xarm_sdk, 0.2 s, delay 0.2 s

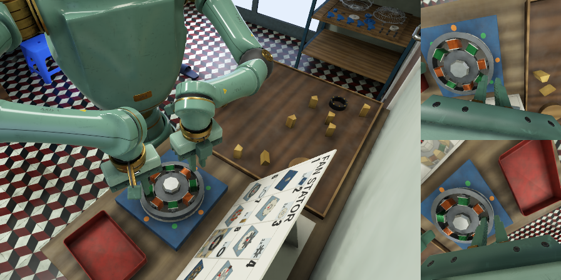R 487 -126 914, -1 0 -100, 3 -100 0, 16. L 481 26 915, -1 0 -100, -4 100 0, 16. Base. Camera 863 -155 1491, -57 33 -75, 48 88 1
right.set_servo_cartesian([487.3, -125.8, 914.1, 180.0, 0.5, 2.0])
right.set_gripper_position(124)
left.set_servo_cartesian([480.9, 26.4, 915.4, 179.9, -0.4, -178.0])
left.set_gripper_position(124)
base.move(0.0, 0.0, 0.0)

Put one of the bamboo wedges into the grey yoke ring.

right.set_servo_cartesian([474.7, -143.2, 915.3, 179.7, 0.1, 0.0])
left.set_servo_cartesian([480.8, 26.3, 915.4, 179.9, -0.4, -178.0])
base.move(0.1, -0.1, 0.0)
